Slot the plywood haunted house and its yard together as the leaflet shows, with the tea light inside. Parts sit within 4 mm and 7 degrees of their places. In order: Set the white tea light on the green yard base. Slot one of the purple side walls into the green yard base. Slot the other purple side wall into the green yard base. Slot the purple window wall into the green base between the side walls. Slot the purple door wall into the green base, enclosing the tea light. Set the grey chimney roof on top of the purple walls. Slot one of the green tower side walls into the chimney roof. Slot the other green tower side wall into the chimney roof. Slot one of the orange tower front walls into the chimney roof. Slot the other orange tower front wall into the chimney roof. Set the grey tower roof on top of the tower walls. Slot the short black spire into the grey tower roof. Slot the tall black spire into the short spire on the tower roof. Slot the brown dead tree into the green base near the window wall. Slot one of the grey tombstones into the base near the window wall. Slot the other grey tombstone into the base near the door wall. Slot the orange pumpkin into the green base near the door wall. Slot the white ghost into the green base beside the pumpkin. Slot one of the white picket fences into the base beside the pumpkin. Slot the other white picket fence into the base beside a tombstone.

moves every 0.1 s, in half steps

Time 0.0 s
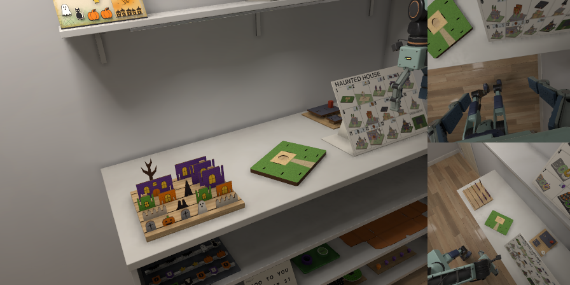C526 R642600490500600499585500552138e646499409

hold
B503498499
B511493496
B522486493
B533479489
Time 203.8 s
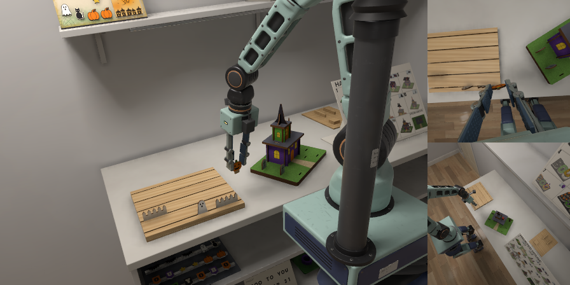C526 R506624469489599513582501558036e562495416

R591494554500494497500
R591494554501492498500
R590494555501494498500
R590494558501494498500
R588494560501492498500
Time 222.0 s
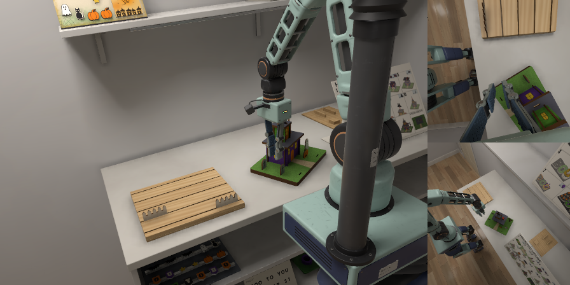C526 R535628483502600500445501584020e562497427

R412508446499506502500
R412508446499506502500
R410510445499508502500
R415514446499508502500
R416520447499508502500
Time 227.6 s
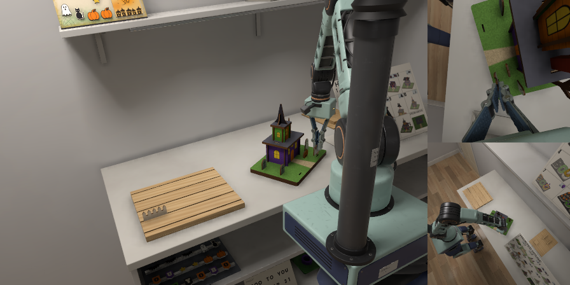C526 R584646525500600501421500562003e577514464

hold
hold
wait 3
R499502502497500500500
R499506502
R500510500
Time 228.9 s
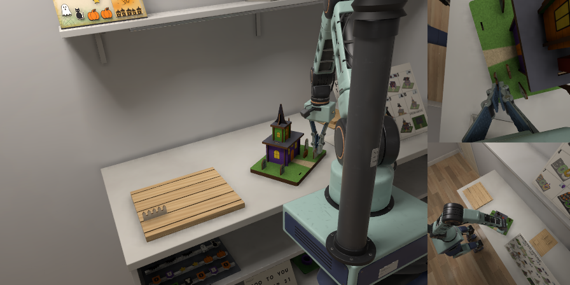C526 R584650525500600500421501562003e577516466

R500510500
hold
hold
R500500500500500500500
hold
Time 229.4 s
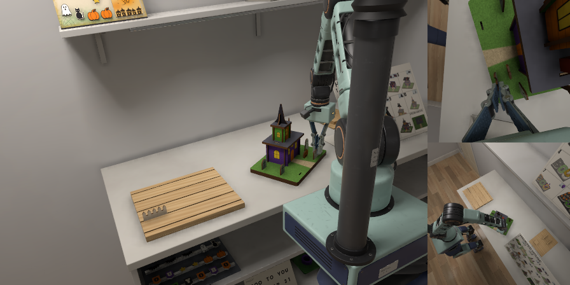C526 R584651525501600500421501562003e577516466

hold
hold
R502500501500500500514
R500500500500500500506
hold
R499500502
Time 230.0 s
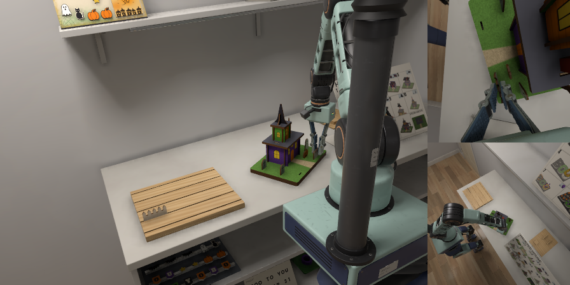C526 R584651525501600500421500562012e577516466

hold
R500486500
R501470498
R500462497
R497464495500502500508
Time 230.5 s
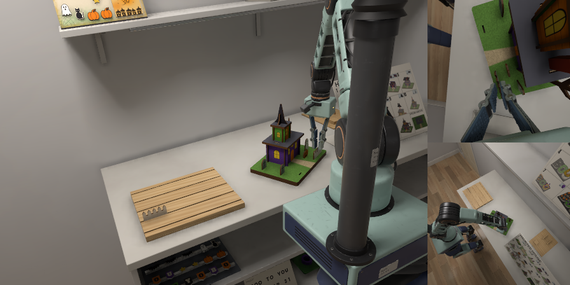C526 R584644525501600500422500562012e577513463

R483470480499506502500
R467480461500510500500
R448488440500510500500
R434490426500510500500
R431490420498508499500
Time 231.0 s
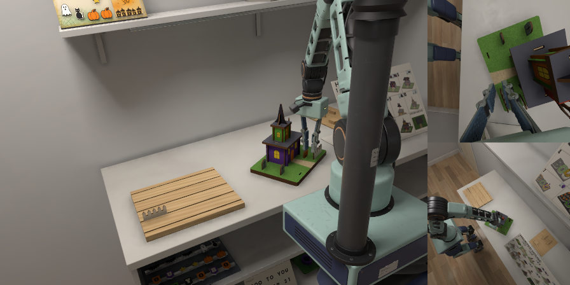C526 R571640510501600501427500569020e572506452

R431492418497506500500
R428496418499506502500
R428498418499506502500
R430498419497506500500
R427498422497506500500
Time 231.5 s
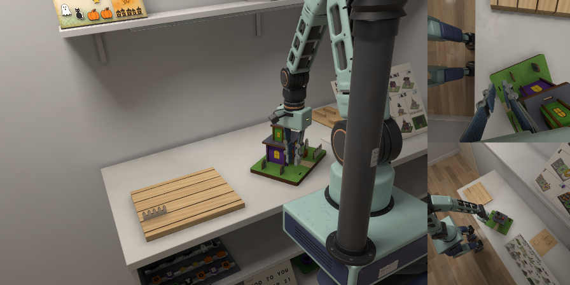C526 R551639488501600500431500573020e566499438

R423498424499506502500
R422496428499508502500
R418496433499510502500
R414498435497510500500
R410498442497508500500
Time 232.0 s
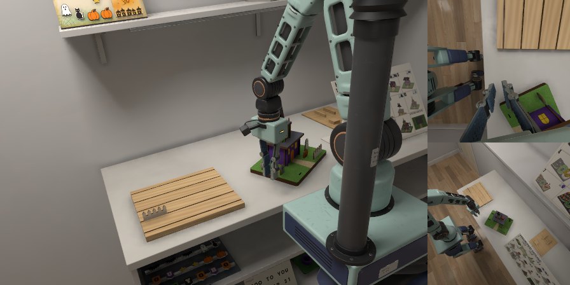C526 R528638469501600500438501578020e560497428

R409498449499508502500
R405498454499508502500
R403496457499510502500
R401496463499510502500
R397496467499508502500e448514503
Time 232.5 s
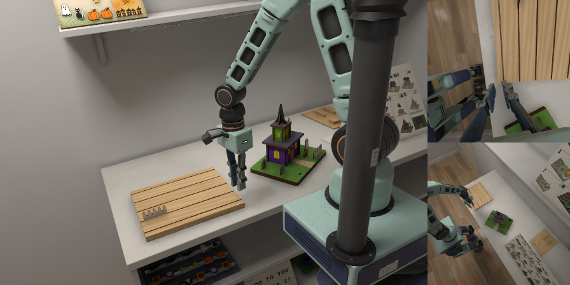C526 R502637457501600500444501583020e550499428

R399498474499508502500
R395498479499508502500
R394498486499508502500
R394498489500506503500
R394500489500506503500
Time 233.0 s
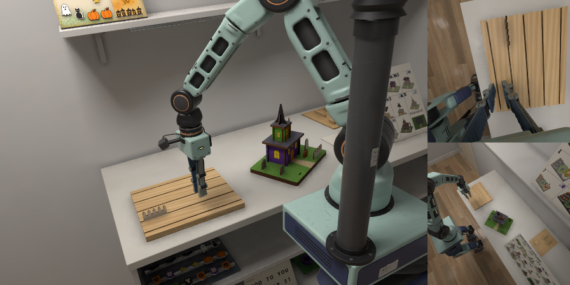C526 R472636452501600499450501587020e534506430

R397502488500506500500
R396502490500506500500
R396504490500506503500
R403506491500508503500
R416510491500510503500
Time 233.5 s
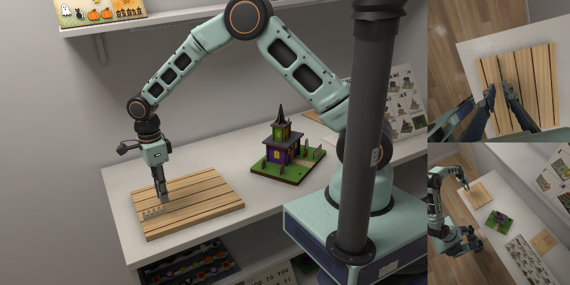C526 R445637450502600499457502590020e516518432

R444514495500508503500
R471516497500506503500
R488516498500504503500
R496514499
R500510500
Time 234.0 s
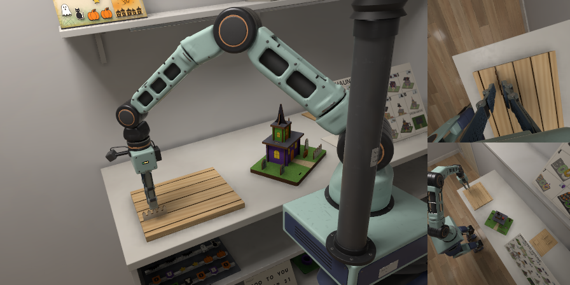C526 R438642449501600499460501592020e510524432

R502502501
hold
hold
hold
R500516500501500498500
R500532500
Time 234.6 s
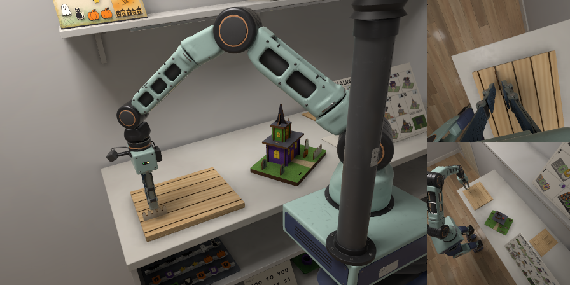C526 R439643449501600499460501592020e509524432

R498540499
R501538498502500501480
R501526498
R500512500500500500500
R500504500
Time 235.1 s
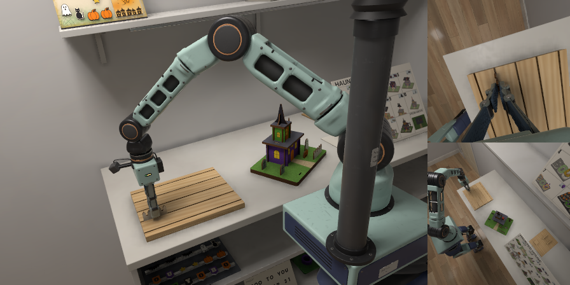C526 R439651449501600500460500592003e506528433

hold
hold
R500484500
R504466501500498500500
R519452506500492500500
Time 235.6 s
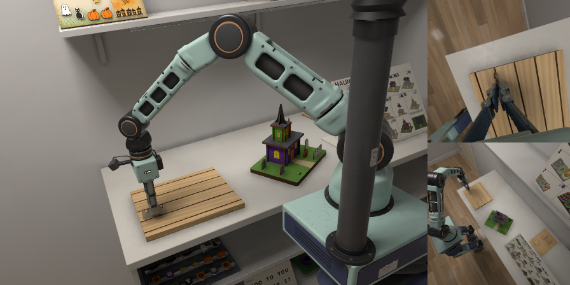C526 R439647449501600500460500592003e508526433

R538450514500486500500
R562458526498484499500
R584468534498484499500
R595478536498488499500
R596484535500490497500
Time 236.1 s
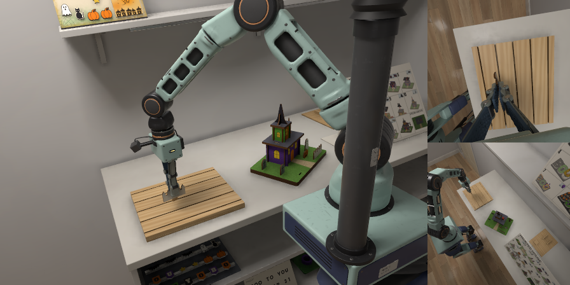C526 R457637456500600500448500585003e524513435

R595490536500490497500e557464498
R597494538501492498500
R598496536500492500500
R598496536498492499500
R597498538500494497500
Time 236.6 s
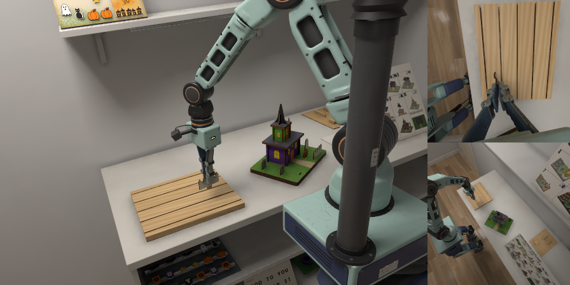C526 R485635466500600500441500581003e540504435

R595500536500494497500
R597500538501494498500
R597502538501494498500
R598504536500494497500
R598504536500494497500
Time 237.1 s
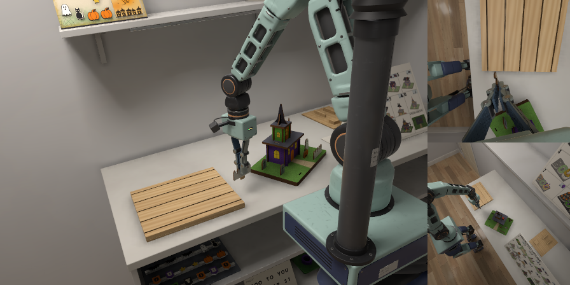C526 R511635476501600500436500577003e553500435

R598504536500494500500
R597504538500492500500
R597506538501492498500
R597508538501492498500
R597510538500490497500
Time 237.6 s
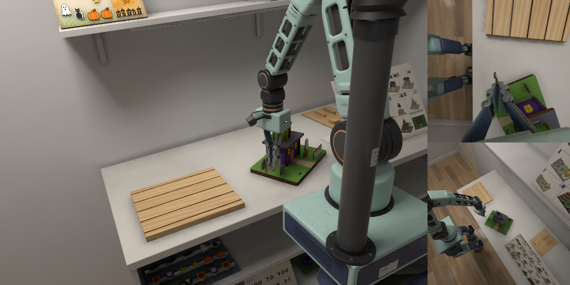C526 R538637486500600500431500572003e563499436

R594514538500490497500
R585518536501488498500
R575522529501486498500
R548526520501486498500
R522528511501490498500
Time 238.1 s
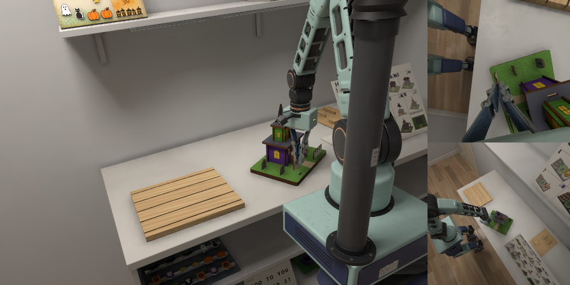C526 R560643494500600500423500564003e569502444

R507522504
R502516501
hold
hold
hold
